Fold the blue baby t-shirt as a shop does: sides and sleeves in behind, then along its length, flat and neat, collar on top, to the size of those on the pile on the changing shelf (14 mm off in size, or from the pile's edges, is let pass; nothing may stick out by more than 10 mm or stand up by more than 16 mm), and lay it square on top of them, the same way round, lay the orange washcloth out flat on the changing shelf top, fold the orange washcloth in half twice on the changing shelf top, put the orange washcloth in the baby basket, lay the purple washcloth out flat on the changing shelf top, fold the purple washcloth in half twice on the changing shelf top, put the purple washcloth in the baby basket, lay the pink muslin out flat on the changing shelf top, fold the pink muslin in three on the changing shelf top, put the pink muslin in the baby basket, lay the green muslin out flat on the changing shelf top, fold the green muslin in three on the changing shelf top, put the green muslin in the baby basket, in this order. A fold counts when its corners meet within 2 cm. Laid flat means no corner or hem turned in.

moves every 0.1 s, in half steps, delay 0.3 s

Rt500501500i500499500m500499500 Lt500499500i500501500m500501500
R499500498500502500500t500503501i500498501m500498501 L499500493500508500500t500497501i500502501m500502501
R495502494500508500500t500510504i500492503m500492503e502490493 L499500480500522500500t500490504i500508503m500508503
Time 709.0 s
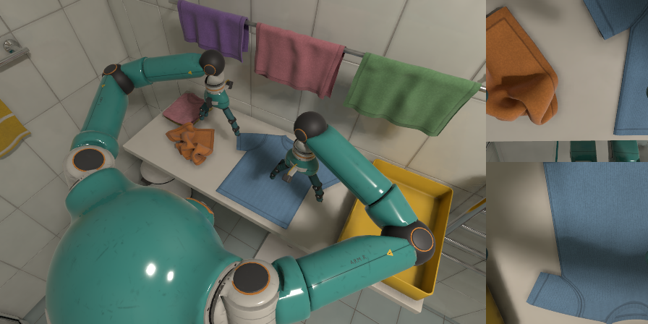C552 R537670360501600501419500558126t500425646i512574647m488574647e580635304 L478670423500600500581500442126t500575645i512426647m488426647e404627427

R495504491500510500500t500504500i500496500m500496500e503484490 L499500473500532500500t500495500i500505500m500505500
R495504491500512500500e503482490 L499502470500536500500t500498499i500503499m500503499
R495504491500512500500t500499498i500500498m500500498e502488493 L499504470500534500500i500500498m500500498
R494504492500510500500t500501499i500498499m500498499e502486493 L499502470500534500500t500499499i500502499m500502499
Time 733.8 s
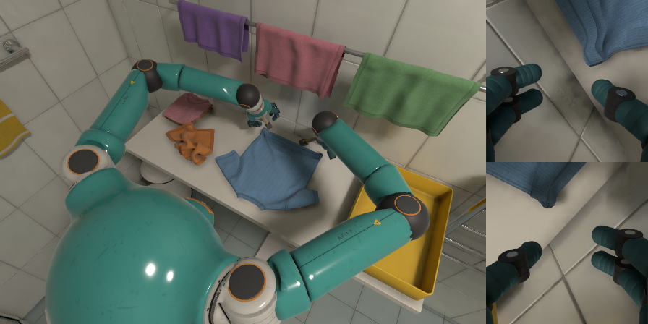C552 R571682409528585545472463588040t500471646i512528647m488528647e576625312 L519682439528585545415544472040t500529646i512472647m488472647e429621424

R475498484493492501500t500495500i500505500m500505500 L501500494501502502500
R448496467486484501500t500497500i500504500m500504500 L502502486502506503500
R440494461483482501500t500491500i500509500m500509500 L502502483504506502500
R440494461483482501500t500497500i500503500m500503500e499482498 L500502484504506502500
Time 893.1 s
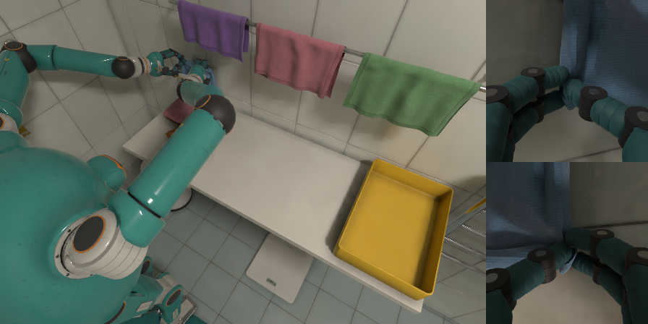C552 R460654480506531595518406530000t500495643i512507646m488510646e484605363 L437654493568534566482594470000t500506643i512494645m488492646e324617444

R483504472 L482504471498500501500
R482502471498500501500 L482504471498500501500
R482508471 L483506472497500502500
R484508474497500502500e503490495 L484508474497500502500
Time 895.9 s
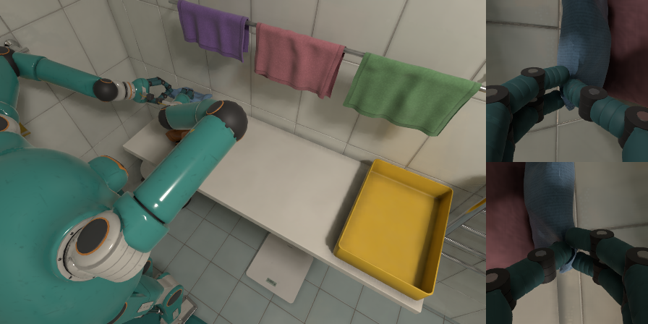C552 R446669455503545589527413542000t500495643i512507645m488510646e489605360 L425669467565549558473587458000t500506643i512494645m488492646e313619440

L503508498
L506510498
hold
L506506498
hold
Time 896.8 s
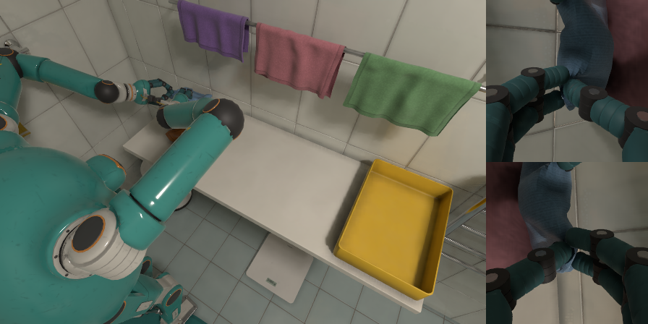C552 R445670457503545589526414543000t500495643i512507645m488510646e488605360 L426670466565549558473587457000t500506643i512494645m488492646e316621442

hold
hold
hold
hold
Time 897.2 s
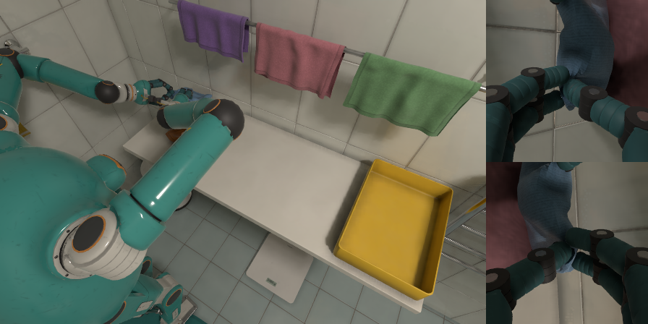C552 R445670456503545589526413543000t500495643i512507645m488510646e489605360 L426670466565548558474587458000t500506643i512494645m488492646e316621442

R498500501 L498498501
R497500502 L497498502 B500499500
R492498503 L492500503 B500496500
R489498506 L489500506 B500494500
R486500508 L486500508 B500492500
R484500512 L484500512 B500490500
R481500515 L481500515 B500488500
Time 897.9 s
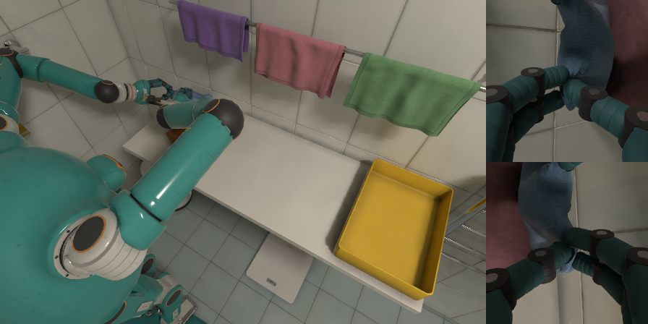C552 R445670456503545589526413543000t500495643i512507645m488510646e488606360 L426670466565548558474587458000t500506643i512494645m488492646e316620440

R478500515 L478500515 B500487500
R478500515e477498516 L477500516 B500486500
R474500516 L475500517 B500485500
R474500518 L475500517 B500484500
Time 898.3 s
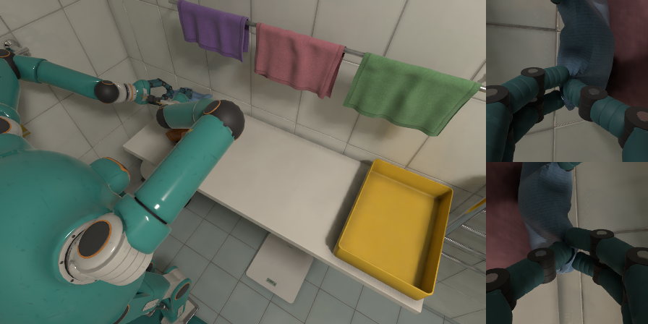C552 R444670457503545589526413543000t500495643i512507645m488510646e489607360 L426670466565548558474587458000t500506643i512494645m488492646e316619436

R474498518 L475498517 B500484500
R475500517 L475498517 B500484500
R475500517 L474500518 B500484501
R474500516e472500512 L474500518 B500485501
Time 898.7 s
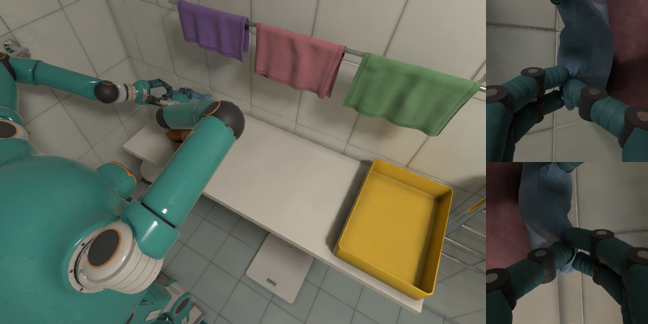C552 R445670457503545589526413543000t500495643i512507645m488510646e489607359 L426670466565548558474587458000t500506643i512494645m488492646e316617429

R477500516 L477500516 B500486500
R478500515 L478500515 B500487499
R482504512 L482504512 B500489500
R485500510 L483500511 B500490500
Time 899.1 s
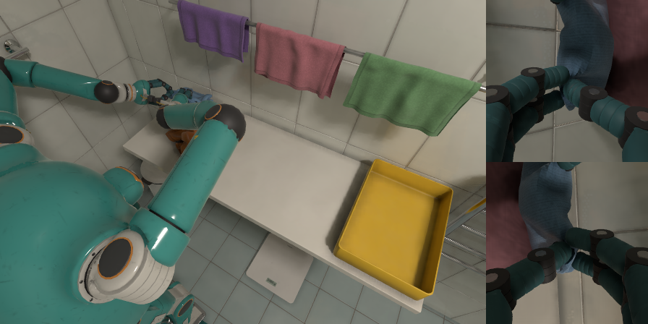C552 R444670456503545589526413543000t500495643i512507645m488510646e489608358 L426670466565548558474587458000t500506643i512494645m488492646e317615423

R486498508 L485498510 B500492500
R491498507 L491498507 B500494500
R494500505 L495500504
L497502502 B500499500
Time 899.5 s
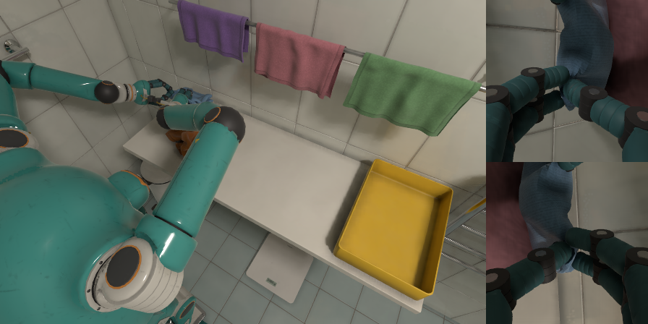C552 R445670456503545589526413543000t500495643i512507645m488510646e489609358 L426670466565548558474587458000t500506643i512494645m488492646e318614420

hold
hold
hold
hold
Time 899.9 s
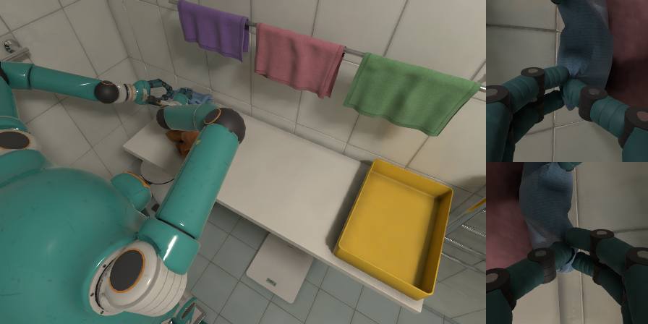C552 R445670456503545589526413543000t500495643i512507645m488510646e489609357 L426670466565548558474587458000t500506643i512494645m488492646e319614418

hold
R500504497497500502500 L488502504497500502500
R499508493494500505500 L478506507494498505500
R498510491492500506500 L478508507492498506500
R497512492492500506500 L483510504492498506500
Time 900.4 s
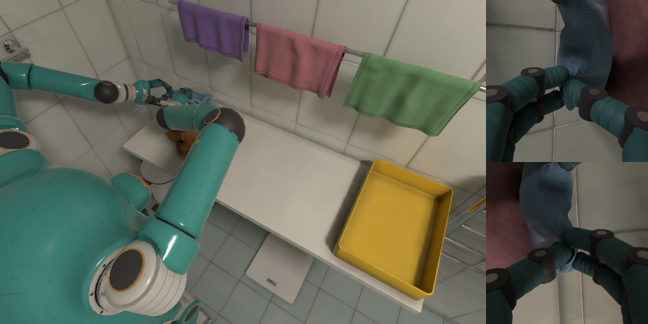C552 R445670456503545589526413543000t500495643i512507645m488510646e489609357 L425670466565549558474586457000t500506643i512494645m488492646e319614418

R497512492494500505500 L489512499494498505500
R497514492494500502500 L491514495495498504500
R495516491494500502500 L494516492495500504500
R494518489494500502500 L493518491495500504500
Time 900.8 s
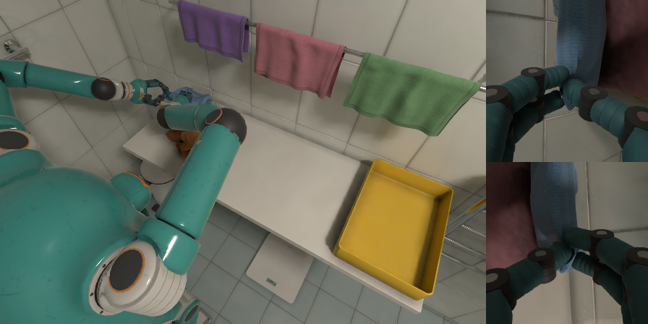C552 R444673454501550587530417548000t500495643i512507645m488510646e490609357 L421672467562555556470583452000t500506643i512494645m488492646e317611417

R494520489495500504500 L495518491495500504500
R495520491495500504500 L495520491495500504500
R494520492495500504500e497502502 L495520491495500504500
R494518492494500502500e494502502 L494520492494500502500
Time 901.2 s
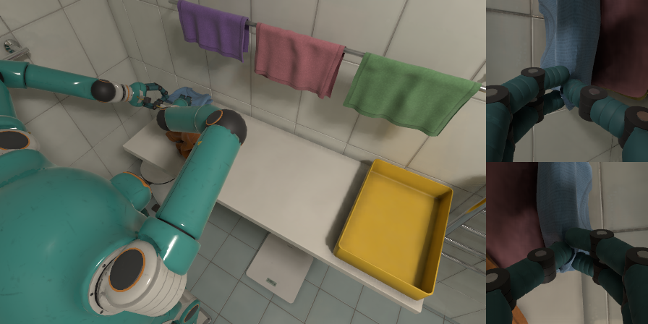C552 R443676453500553585532420551000t500495643i512507645m488510646e490610357 L420676466561558554469580450000t500506643i512494645m488492646e317611417

R494518492494500502500e498506501 L494520492494500502500
R495516494495500504500e498506501 L495518494495500504500
R497524492495500504500 L497522492494500505500
R498518494495500504500 L498518494495500504500
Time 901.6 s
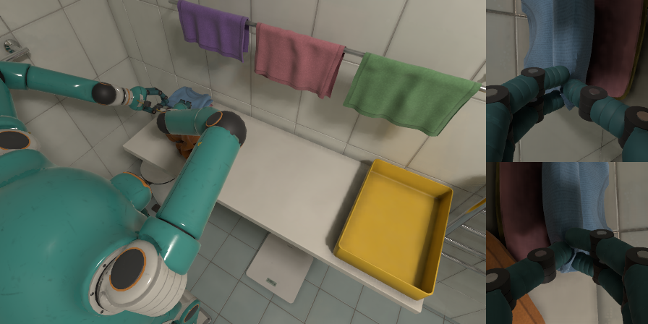C552 R442680451499556583533422554000t500495643i512507645m488510646e489612357 L418680464559561552467578447000t500506643i512494645m488492646e318612417

R498520494495500504500 L496520495495500504500
R498518497494500502500 L496520495494500502500
R499512498
R500504500498500501500
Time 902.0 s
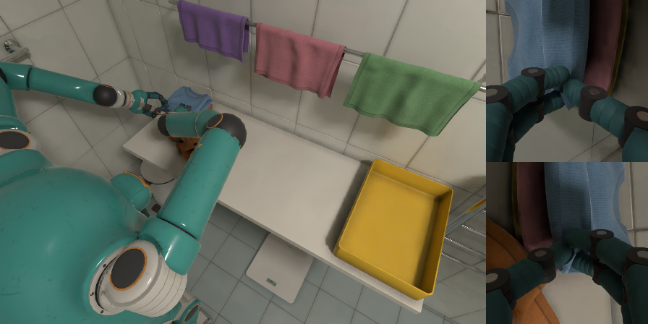C552 R441684449497559581536425556000t500495643i512507645m488510646e489614358 L418684462558565550464575444000t500506643i512494645m488492646e318613417

L498502501
hold
hold
hold
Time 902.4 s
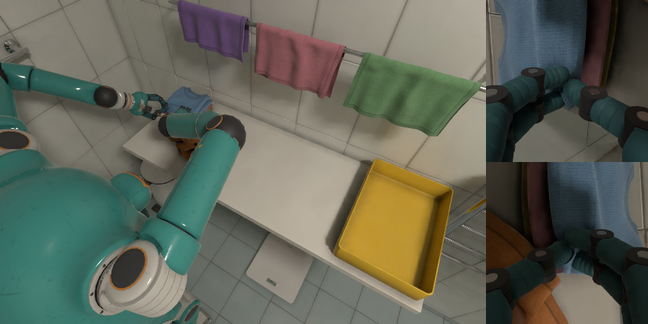C552 R441687449496561579536427558000t500495643i512507645m488510646e489615358 L417686462557566548464573442000t500506643i512494645m488492646e318614418

R500504497 L502506499
R501510494 L500510497
R501510494 L499512496
R499508496 L499510496
Rt500506497i500494498m500491497 L499506496498500501500t500493497i500505498m500508497
R498504497t500497501i500502500m500498499 L499504496t500502500i500498500m500501499
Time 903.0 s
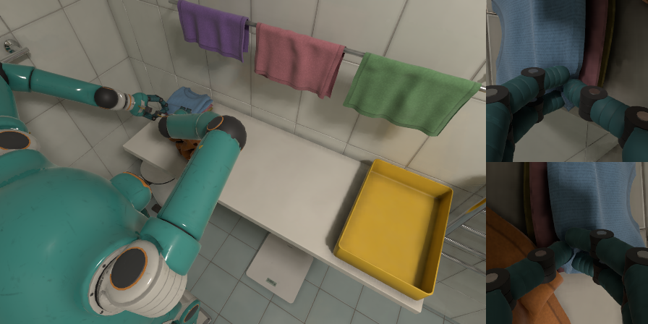C552 R441688448496561579536427558000t500495643i512507645m488510646e490616358 L417687461557566548464573442000t500506643i512494645m488492646e318614418

R499504496498500501500t500490502i500508501m500504500 Lt500510502i500492502m500495501
R499502496i500507501m500503500 L499502498498500501500t500509502
R498502497497500500500t500483503i500511501m500508500 L498500497t500515502i500487501m500491500
R498500497497500500500i500504500m500505500 L498500497498500501500t500512502i500494500m500494500
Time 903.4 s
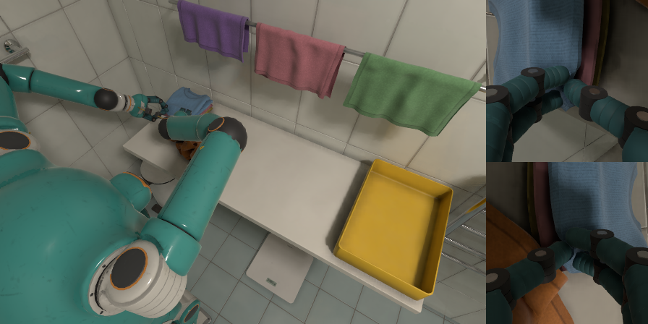C552 R440688448496561579536427558000t500494643i512509646m488512647e490616357 L417688460557566548464573442000t500507644i512492645m488489646e318614418

R496500498498500501500t500481502i500508500m500508500 Lt500519502i500492500m500491500
R497496500498500501500t500495500i500504500m500504500 L499500496496500501500i500497500m500497500
R499496498t500496500i500508500m500507500 L498500494t500522502i500493500m500493500
R499496498498500501500m500506500 L499500496498500501500t500515502i500495500m500496500
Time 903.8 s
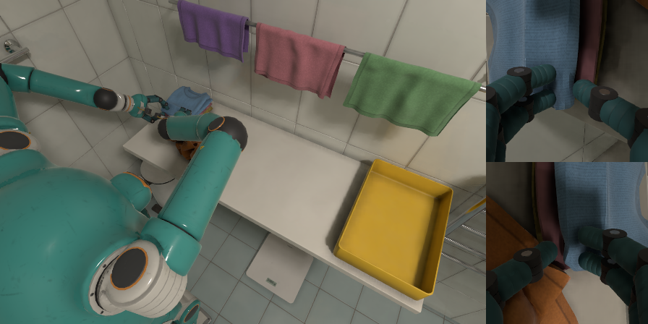C552 R440688447496562578537428559022t500479646i512518647m488518647e490616357 L417688460557567548463573442017t500515644i512482647m488482647e318614418

R498496497t500495500i500508500m500508500e497488500 L500496497t500504500i500492500m500492500
R496496495498500501500t500497500i500504500m500504500 L499494496498500501500t500498500i500493500m500493500
R496492495497500502500t500496500i500504500m500504500 L498490497t500497500m500495500
R498488497497500502500t500497500i500504500m500503500 L498488497496500501500t500499500i500496500m500497500
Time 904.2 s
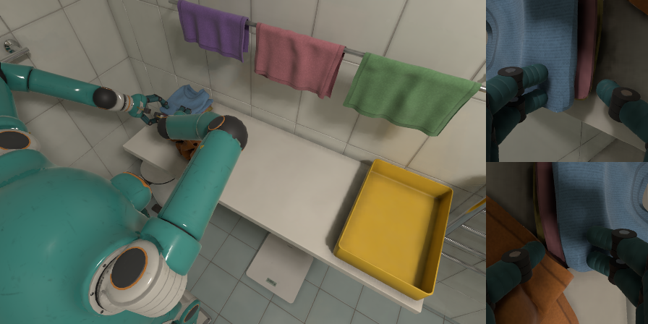C552 R440688447496563578537429559035t500473646i512525647m488525647e490615357 L416688459556568547463571441042t500535646i512476647m488476647e318613417

R498482497496500501500i500503500m500503500 L498482497495500504500i500498500m500498500
R496478495496500501500t500497500i500503500m500503500 L498476497495500504500t500501500i500498500m500498500
R498472494495500504500 L498472494m500498500
R497470492495500504500 L495472491496500501500
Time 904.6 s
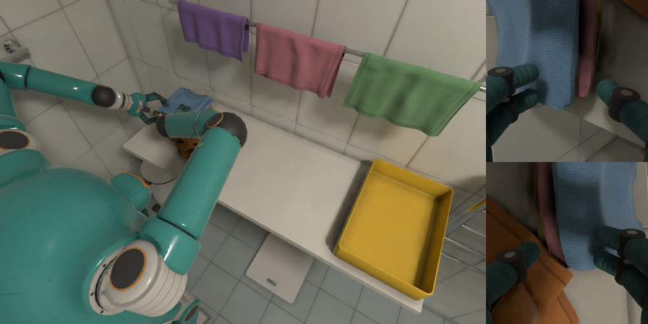C552 R439685446495564577538430561046t500468646i512531647m488531647e490611357 L416685458555570545462570439047t500533646i512469647m488469647e317611417

R493468488494500502500e499464493 L493468488492500503500
R488464482492500503500e497458492 L489464483492500506500
R484460474491500505500e501456489 L484460474492500506500
R483462470491500505500e503460488 L482462471492500503500
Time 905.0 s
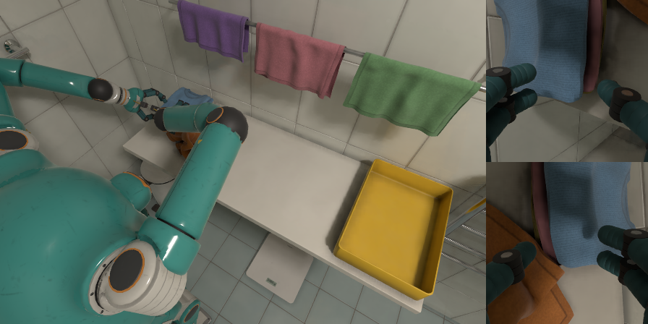C552 R438680444494566575540433563050t500466646i512533647m488533647e490607356 L415680457554572544461567437049t500534646i512468647m488467647e316608415

R488474482e501474492 L488474482
Re500490497 L497490492498500501500
R500504500
hold
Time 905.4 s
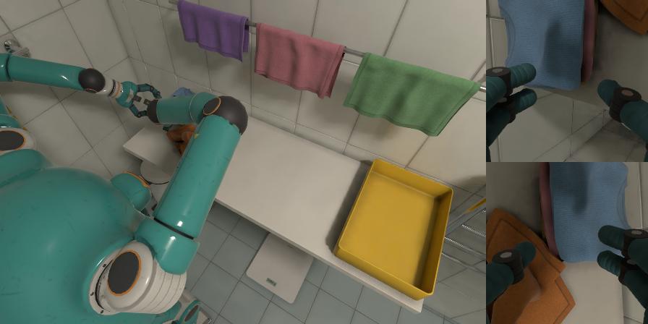C552 R435672439492570571542438566050t500466646i512533647m488533647e490598354 L412672452551576539459562434050t500534646i512467647m488467647e313603411

hold
L500500500
R502496496498496497500 L502500503496494498500t500503500i500497500m500497500
R507492487494492492500 L508496507490484497500
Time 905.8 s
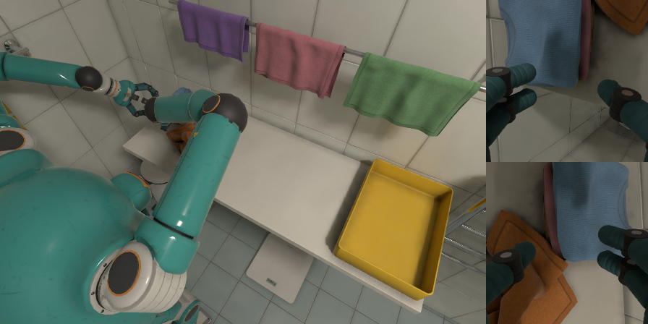C552 R435671439491570570542438567050t500466646i512533647m488533647e490597354 L411671451551577539458562433050t500534646i512467647m488467647e312603410

R509486480491490489500 L512490508488476497500t500505500i500494500m500495500
R510486477489490486500 L513490510485474497500m500496500
R510486477489490486500e490462487 L513492510483474495500t500506500i500494500m500494500
R510488477489490486500 L512494511486474496500
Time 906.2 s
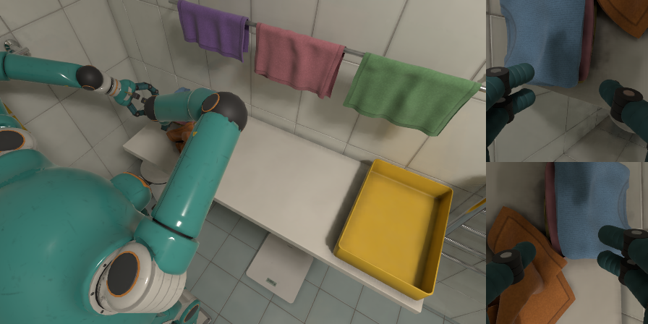C552 R435670437491572569538439569050t500466646i512533647m488533647e490595353 L412670452550578539462560429053t500536646i512466647m488465647e313603411

R511486478489488486500 L513494513486472496500t500506500i500494500m500494500
R513490477489488486500 L513496513485474497500i500496500
R513488477489490486500 L514494514485474497500t500505500i500494500m500494500e527498517
R510488477489490486500 L514494514486474496500i500496500m500496500e528496516
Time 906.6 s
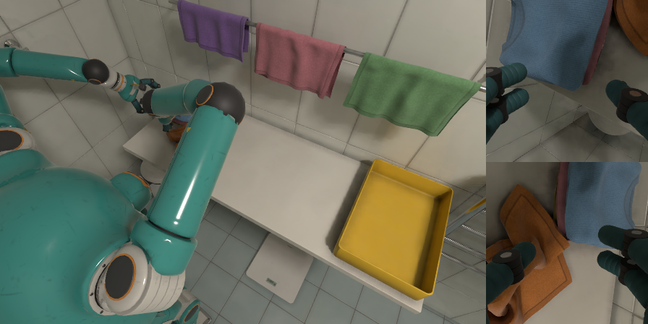C552 R437667432494578563527441576050t500466646i512533647m488533647e489587350 L415668454544581539479552417065t500542646i512460647m488460647e317603415

R510488477489490486500 L512496516486474496500t500506500i500494500m500494500
R510486477489490486500 L514496517486474496500i500496500m500496500
R510492477489490486500 L514500517485474497500t500506500i500495500m500494500
R511492478489490486500 L514498517483474495500i500496500
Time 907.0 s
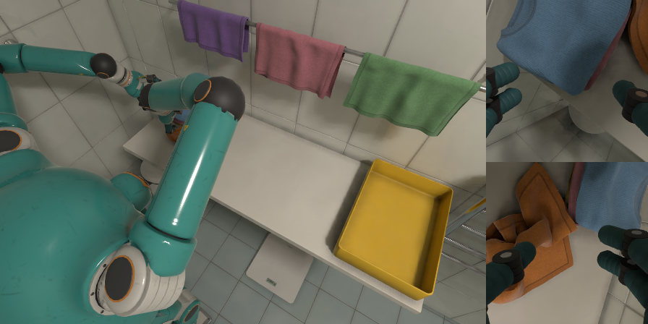C552 R440664426498584555513446583050t500466646i512533647m488533647e489582348 L418667457538584538500541409077t500548646i512453647m488453647e324603419

R511490478490486487500 L514498517486472496500t500504500i500495500m500495500
R513490477488478489500e511490488 L512500518489470496500
R513490477487474490500e517492486 L515502519489470496500t500504500i500496500m500496500
R513490477487472493500e521498488 L516502520489470496500
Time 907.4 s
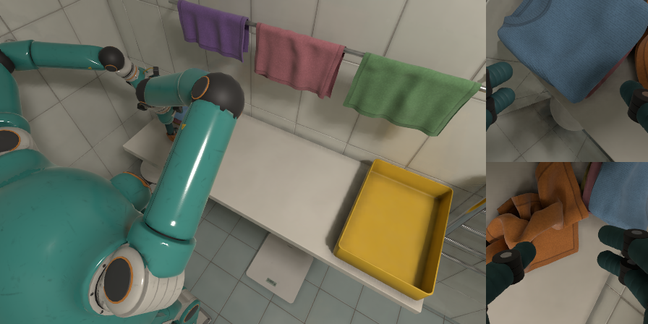C552 R442662422503587549502451587050t500466646i512533647m488533647e489580347 L420667460534587535517531406088t500553646i512448647m488448647e328604422

R511492476487472493500 L515502522489470496500t500505500i500496500m500496500
R511494476487472493500 L515502522489470496500
R513492477487474493500 L515502522489470496500t500504499i500495499m500496499
R513492477487474493500 L516504523489470496500
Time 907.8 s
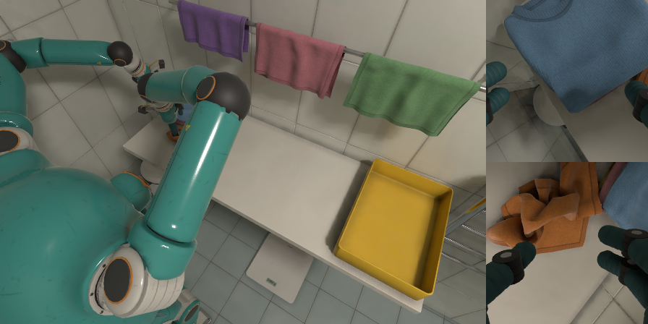C552 R445660416501592540481461590050t500466646i512533647m488533647e494579344 L424667465528590534541521411097t500558646i512444647m488443647e336606425

R513494477488472492500 L517506525489470496500t500504500i500495500m500496500
R513494477488472492500 L519506523489470496500t500503500i500497500
R513494477487474493500 L518506526490470497500t500504500i500496500m500496500e540502509
R513494477487474493500 L518506526490470497500m500497500e539500507
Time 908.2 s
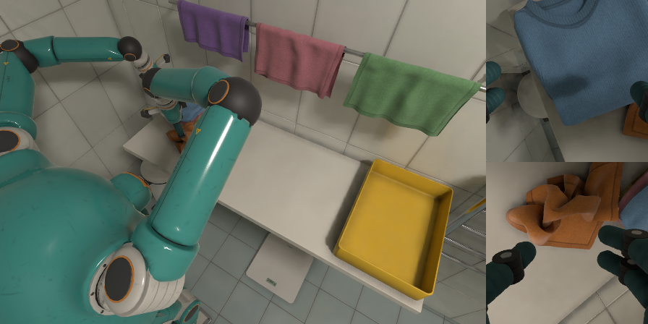C552 R447659411499595532463470588050t500466646i512533647m488533647e497580342 L426668469524592532558513420105t500562645i512439646m488440646e341607427

R511494476487472493500 L518506526489470496500t500504500i500496500m500496500
R511498476487472493500 L518514526488470497500
R509494483491480495500 L515506522492478496500
R505498491495490497500 L507502509
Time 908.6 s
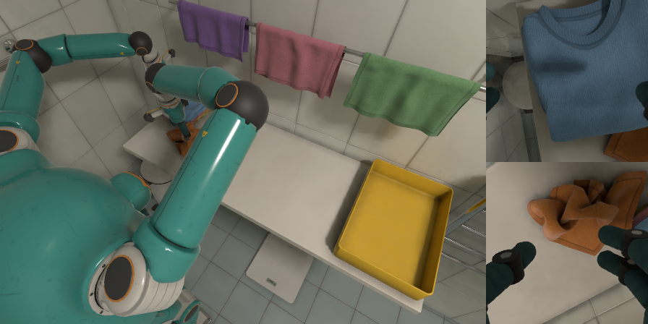C552 R450657405499598522442482579050t500466646i512533647m488533647e500581341 L431669475518594529577505436115t500567645i512434646m488435647e352608430

R500500497499498498500 L501500502500498500500
hold
hold
L505518506494500499500
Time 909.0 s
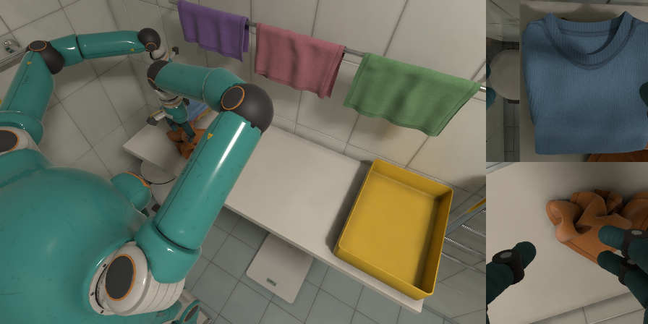C552 R452657402500599516432488572050t500466646i512533647m488533647e501581340 L433671478517595526585500447120t500569645i512432646m488432647e356610431

L508534514486500498500
L511542517482500499500
L511538514484500500500
L508530507492500499500
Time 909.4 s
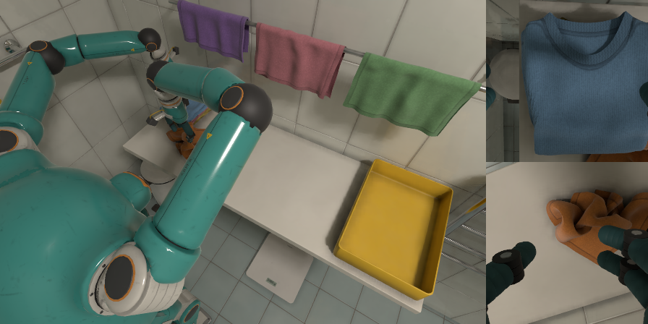C552 R452657402500599516432488573050t500466646i512533647m488533647e501581340 L434673479517596523585498447120t500569645i512432646m488432647e359612431

L502522503
L501518502
L501518502
L501518502
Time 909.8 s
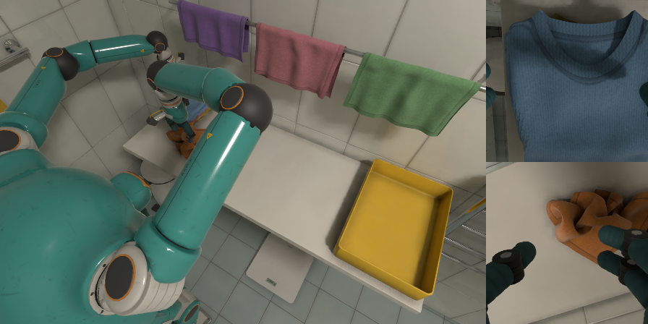C552 R452657402500599516432488573050t500466646i512533647m488533647e501581340 L436680481517598514585493447120t500569645i512432646m488432647e364616432

L501516502
L504510499
L506504498
L506502495
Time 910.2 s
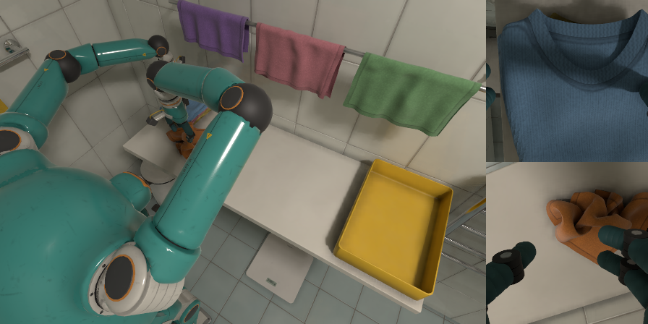C552 R452657402500599516432488573050t500466646i512533647m488533647e501581340 L436684482517598514585493447120t500569645i512432646m488432647e364618432

L506500495
L508500497
L506500498
L505500496
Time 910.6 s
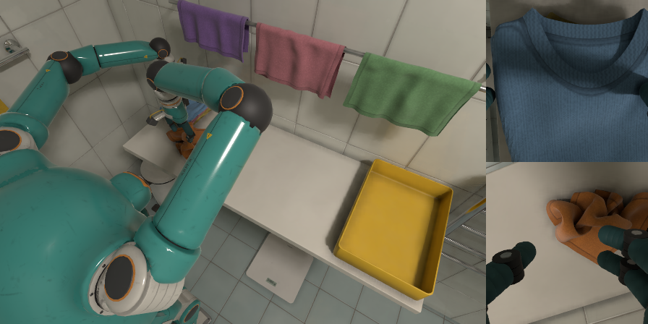C552 R452657402500599516432488573050t500466646i512533647m488533647e501581340 L437685481517597514585493447120t500569645i512432646m488432647e365619432

L505500496
L506500495
L508500497
L508500497
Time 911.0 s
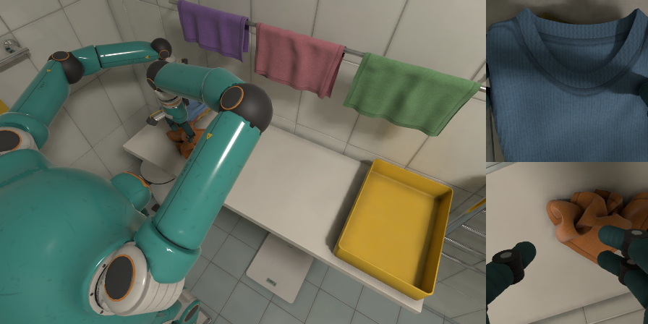C552 R452657402500599516432488573050t500466646i512533647m488533647e501581340 L438685480517598514585493447120t500569645i512432646m488432647e365619432

L506500498
L503500498
hold
hold
